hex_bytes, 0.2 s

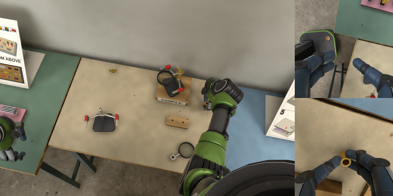R 267 963 450, 0 100 0, 17 0 -99, 7, tips 0 -13 145, 12 11 146, -12 12 147. L -379 779 213, 0 100 -2, 7 2 100, 32, tips 0 25 146, 12 -24 147, -12 -24 147. Base. Camera 995, 2 90 44, 100 -2 0

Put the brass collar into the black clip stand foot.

7FC7FF6C98198037E4FFF800800800800800800800800800800800800800800800BF4800800800800800800800800800800800800
